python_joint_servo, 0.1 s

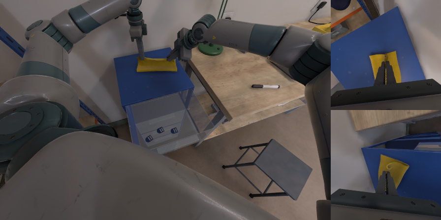R joints 94 0 -97 79 -91 44 -45, 652 272 269, 19 61 -77, -76 -40 -51, 3. L joints 81 59 -69 99 88 -104 -24, 594 415 269, -1 -1 -100, 89 46 -1, 4. Torso joints 629. Camera 117 33 673, 46 23 -86, 44 -90 0
right.servo_j([1.635, 0.005, -1.692, 1.380, -1.580, 0.771, -0.780])
right.gripper.move(0.003)
left.servo_j([1.414, 1.034, -1.204, 1.724, 1.533, -1.814, -0.422])
left.gripper.move(0.004)
torso.move(0.629)

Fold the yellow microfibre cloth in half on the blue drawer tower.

right.servo_j([1.615, -0.004, -1.731, 1.363, -1.658, 0.682, -0.753])
right.gripper.move(0.000)
left.servo_j([1.391, 1.020, -1.216, 1.671, 1.492, -1.778, -0.468])
left.gripper.move(0.000)
torso.move(0.627)
